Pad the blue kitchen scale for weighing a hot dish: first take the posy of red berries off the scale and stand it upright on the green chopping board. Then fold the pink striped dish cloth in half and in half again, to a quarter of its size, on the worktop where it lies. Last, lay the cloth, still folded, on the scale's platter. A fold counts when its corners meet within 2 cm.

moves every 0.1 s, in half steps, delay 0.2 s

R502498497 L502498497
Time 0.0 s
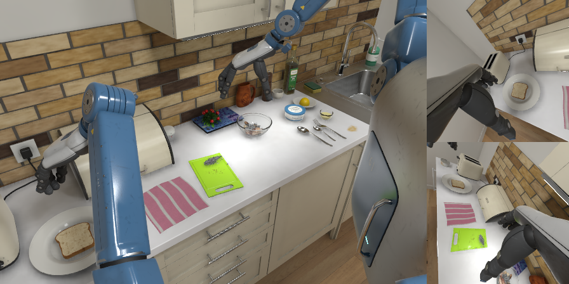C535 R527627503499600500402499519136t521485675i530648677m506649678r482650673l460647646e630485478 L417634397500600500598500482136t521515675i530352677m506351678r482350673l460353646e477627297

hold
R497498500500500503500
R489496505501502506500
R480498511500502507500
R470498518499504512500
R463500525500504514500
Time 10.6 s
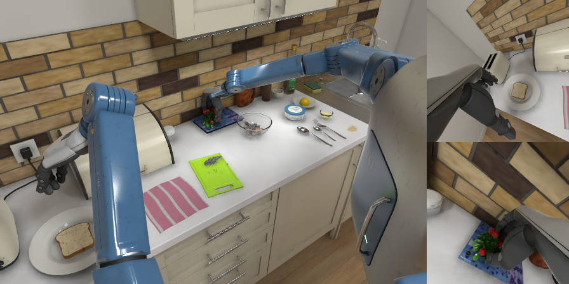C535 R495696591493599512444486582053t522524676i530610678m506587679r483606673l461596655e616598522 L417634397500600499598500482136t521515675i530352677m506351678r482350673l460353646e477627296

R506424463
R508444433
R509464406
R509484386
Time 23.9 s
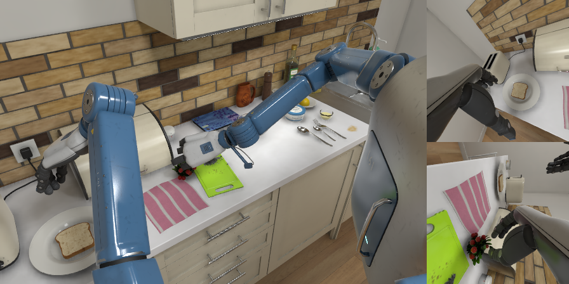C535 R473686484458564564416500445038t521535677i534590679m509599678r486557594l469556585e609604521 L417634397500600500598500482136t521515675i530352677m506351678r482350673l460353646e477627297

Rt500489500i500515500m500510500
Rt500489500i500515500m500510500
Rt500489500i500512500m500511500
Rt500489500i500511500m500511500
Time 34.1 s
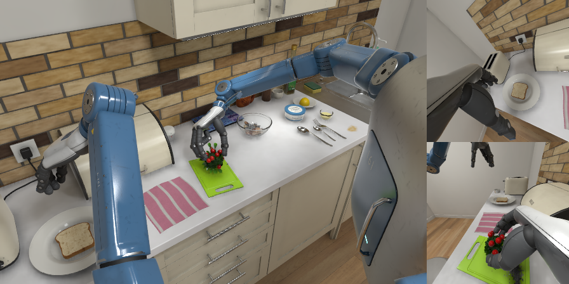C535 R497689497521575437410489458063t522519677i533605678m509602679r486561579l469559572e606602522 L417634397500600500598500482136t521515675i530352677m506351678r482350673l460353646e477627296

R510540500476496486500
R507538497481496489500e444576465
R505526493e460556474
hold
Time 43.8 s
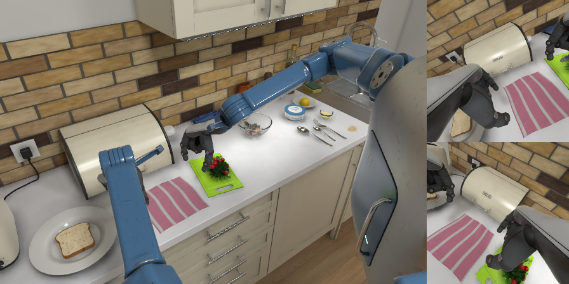C535 R480683477484597482427500568050t522517677i522615678m509562606r486557594l470556585e611599522 L434683439519598511561498421050t522483677i521385678m509438605r486443594l469444585e486639306

R486522478502520497500 L515536513502500501500
R484532474501512496500 L515536510
R482542473 L513536509
R480546476 L514536508
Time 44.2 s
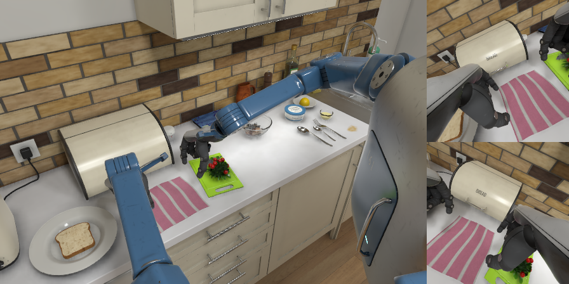C535 R477687474482597486440500580050t522517677i522615678m509562606r486557594l470556585e604611519 L437691442519597512559498419050t522483677i521385678m509438605r486443594l469444585e489642309

R482546480502500501500 L514532508e501498508
R485546482 L514528505e490486503
R489542485 L510524502e492488504
R491536489 L509522501
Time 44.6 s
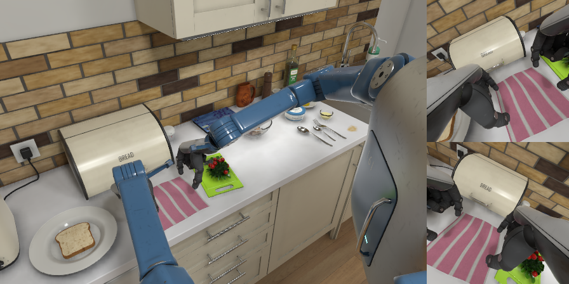C535 R473696469482597486441501580050t522517677i522615678m509562606r486557594l470556585e599622515 L439699444519597512559499419050t522483677i521385678m509438605r486443594l469444585e491644311

R496520492 L507514500
hold
hold
hold
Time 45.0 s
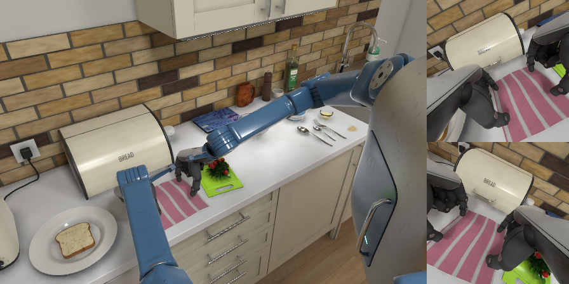C535 R471703468482597486441501580050t522517677i522615678m509562606r486557594l470556585e597627512 L441703445519597512559499419050t522483677i521385678m509438605r486443594l469444585e490643310

hold
R501498498
L502494497
hold
hold
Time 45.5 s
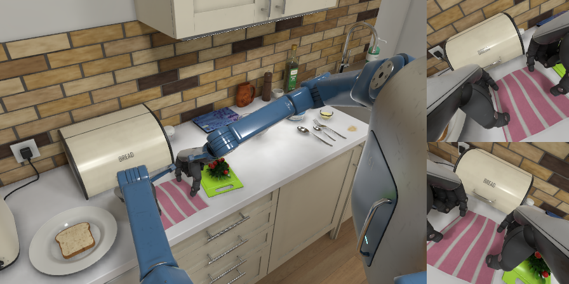C535 R471703468482597486441500580050t522517677i522615678m509562606r486557594l470556585e597628512 L441703445519597513559499419050t522483677i521385678m509438605r486443594l469444585e490644310

hold
R506510495 L506510495
R512522494498498499500e498502499 L509522494
R512526494 L509528494500498500500
R507518497 L504520498
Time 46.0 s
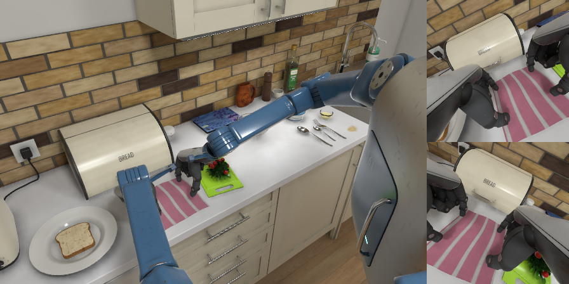C535 R471703468482597486441500580050t522517677i522615678m509562606r486557594l470556585e597628512 L441703445519597513559499419050t522483677i521385678m509438605r486443594l469444585e490644310

R504516498 L503516500
R501514498 L504514498
R501508498 L504508498
hold
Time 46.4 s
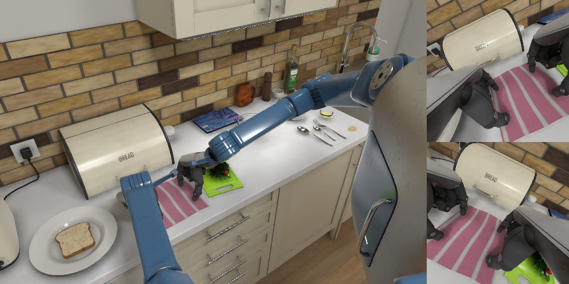C535 R473708467483597485440502580050t522517677i522615678m509562606r486557594l470556585e597628512 L442708445519597513560499420050t522483677i521385678m509438605r486443594l469444585e492646310

L502504497
hold
Ri500500501
R502502497
R502506497
R502508497 Li500501500
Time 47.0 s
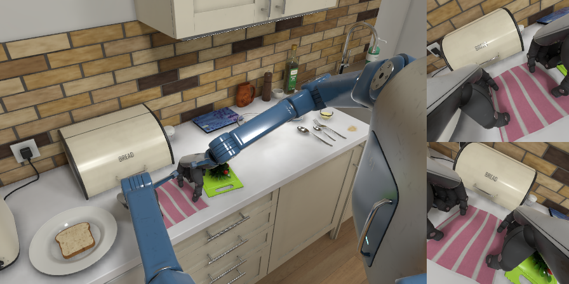C535 R473709467482597486440501580049t522517677i522615678m509562606r486557594l470556585e597629511 L442709445518597513560499420050t522483677i521385678m509438605r486443594l469444585e492646310

hold
Ri499501500 Lt499499499
hold
Rt499501500
Ri500502500
Rt500501500 Lt500501501
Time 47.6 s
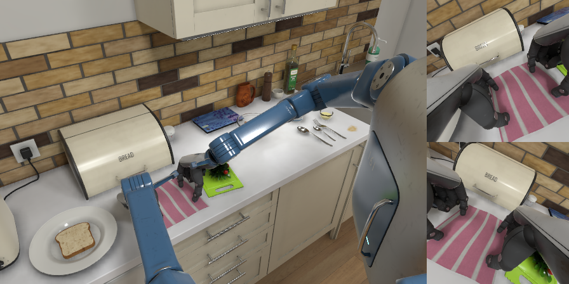C535 R473709467482597486440500580049t521517676i521614678m509562606r486557594l470556585e597629511 L442709445518597513560500420049t521482676i521385678m509438605r486443594l469444585e492646310

L502506497
hold
hold
Rt500503500i500499500 L505508496t500499500i500502500
Rt500506500i500495500 Lt500495500i500505500
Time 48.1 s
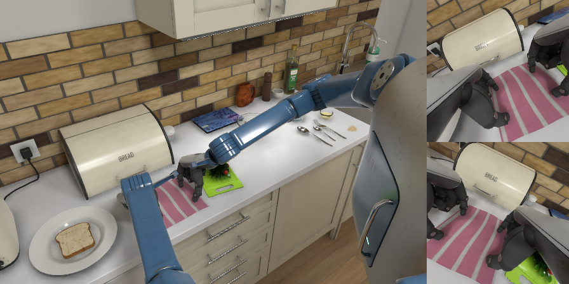C535 R473709467482597486440501580049t521517676i521615678m509562606r486557594l470556585e597629511 L442709445518597513560499420049t521482677i521385678m509438605r486443594l469444585e492646311

Rt500505500
Rt500505500
Rt500505500i500495500 Lt500495500i500505500
Ri500495500 Li500505500
Ri500495500 L502508497t500495500i500505500
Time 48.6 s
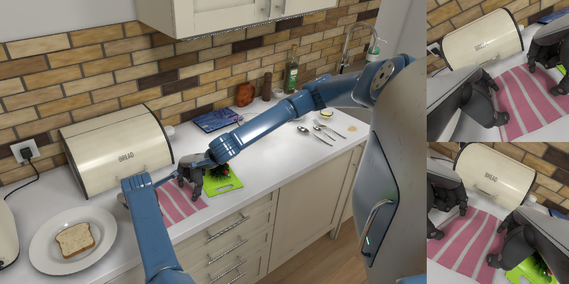C535 R473709467482597486440501580046t522520677i521613678m509562606r486557594l470556585e597629511 L442709445518597513560499420046t521480677i521387678m509438605r486443594l469444585e492646311

Rt499505500i500494500 Lt500495500i500505500
Li500505500
Rt499505500i500494500 Lt500495500i500505500
Rt499505500i500494500 Lt500494500i500506500
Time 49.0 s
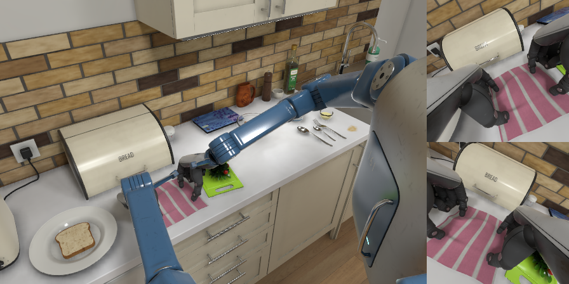C535 R473709467482597486440501580041t522523677i521609678m509562606r486557594l470556585e597629511 L442709445518597513560499420042t522478677i521390678m509438605r486443594l469444585e492646311

Rt500505500i500494500
Rt500506500i500494500 Lt500494500i500506500
Rt500506500i500494500 Lt499493499i500506499
Rt499506500i500493500 Li500507499
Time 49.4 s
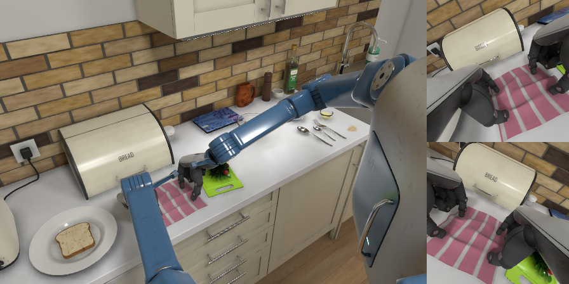C535 R473709467482597486440501580036t522525677i521605678m509562606r486557594l470556585e597629511 L442709445518597513560499420038t522475677i522394678m509438605r486443594l469444585e492646311

Rt499506500i500493500 Lt499494500
Rt499506499i500493499 Lt499495500
Rt500507499i500493499 Lt499495500i499504500
Ri500494500 Lt499494499
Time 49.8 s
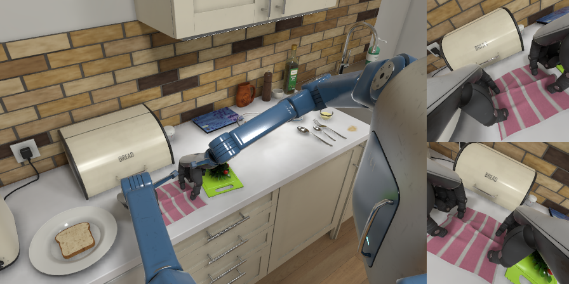C535 R473709467482597486440501580029t522530677i522599679m509562606r486557594l470556585e597629511 L442709445519597513560499420031t522471677i522399678m509438605r486443594l469444585e492646311

L502508497t499493499i500504500
Rt499504500i500496500 Li500504500
Rt499503500i500495500 Lt500496500i500504500
Rt499504500i500495500 Li500504500
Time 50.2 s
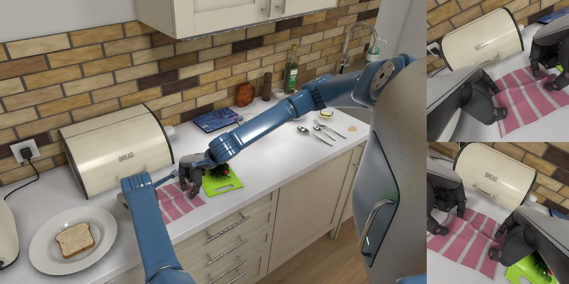C535 R473709467482597486440501580019t522536676i522591678m509562606r486557594l470556585e597629511 L442709445519597513560499420024t522466677i521402678m509438605r486443594l469444585e492646311

Rt499505500i500495500 Lt500496500i500505500
Rt499505500i500495500 Li500505500
Rt500506500i501495500 Lt499496500i500505500
Rt500506500i501495500 Lt499496500i500506500
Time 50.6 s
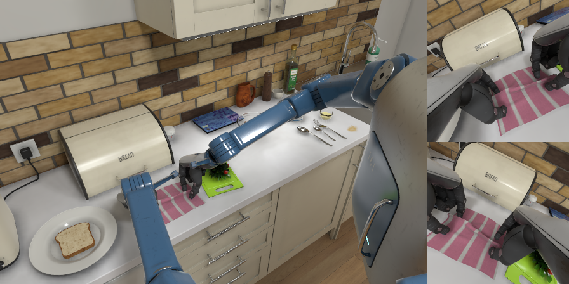C535 R473709467482597485440501580014t522539677i522586678m509562606r486557594l470556585e597629511 L442709445518597513560499420020t522463677i522405678m509438605r486443594l469444585e492646311

Rt499507500i500495500 Lt499496500i500506500
Rt499508499i500495500 Lt499495500i500507500
Rt499509499i500494500 Lt500496500i501508499
Rt499510499i501494500 Lt500496500i501508499
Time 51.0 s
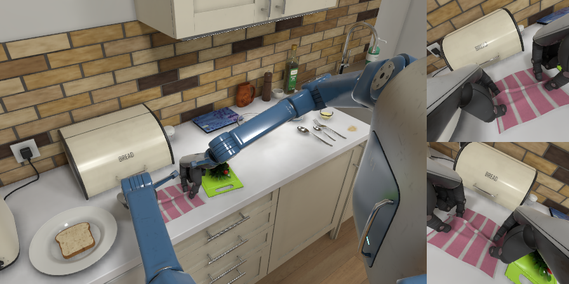C535 R473709467483597485440502580008t522541678i523579678m509562606r486557594l470556585e597629511 L442709445518597513560500420013t522458677i522409679m509438605r486443594l469444585e492646310

Ri501494498 Lt500495500i501507500
Rt499508499
Rt499509499 Lt499495500i500506500
Rt500511497i501495498m500500499r500500499 Lt499494500i500507500
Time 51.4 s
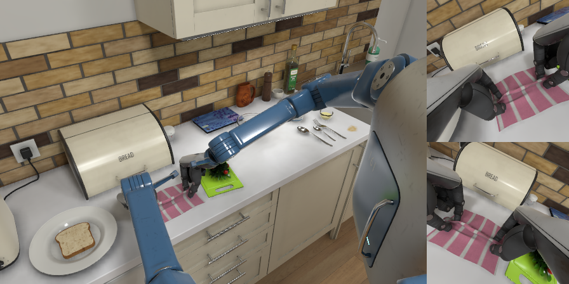C535 R473709466483597484440502580000t522547678i524570678m509562606r486557594l470556585e597629511 L442709445519597513560499420005t522454677i523418678m509438605r486443594l469444585e492646311

Rt502526491i504481492m500500496r500500496l501500497 Lt500493499i501507499
Rt503539484i506468484m500499495l501501496 Lt499492499i501507499
Rt504544482i507465481m500500495r500500496 Lt499492499
Rm500500495r500500496l501501496 Lt499493499
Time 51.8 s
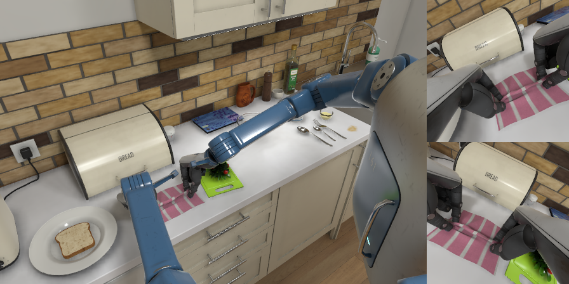C535 R473709467483597485440502580000t522547678i524567676m509562604r486557593l470556584e597629511 L442709444519597512560499420000t522451678i523426679m509438605r486443594l469444585e492646311

Rm500500495r500500496 Lt499496499
Rm500500496r500501496l500501497 Lt501482494i503516494m500500498r500500498l501500498
Rm500500496r500501496l500501497 Lt502468488i505529487m500501495r500500496l501500496
Rm500500496r499501496l500501497 Lt504457481i508539480r500500496
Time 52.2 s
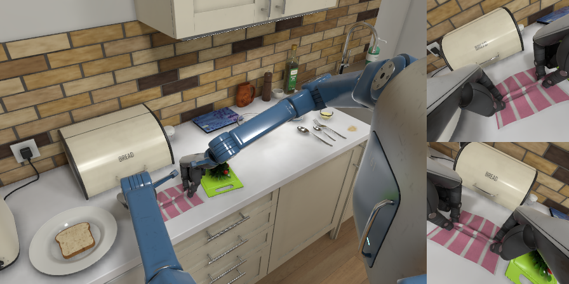C535 R473709467483597485440502580000t522549677i525568677m509561597r486557587l470557578e597629511 L442709445519597512560498420000t522449678i524428678m509438605r486443594l469444585e492646311

Rm500501496r499501496l500501497 Li507538480m500500495r500500496l501499496
Rm500501497l500501497 Lm500500495r500500496l501499496
Rm500502498r500502498 Lm500500496r500500496
Rm500502498r500502498 Lm500500496r500499496l500499497
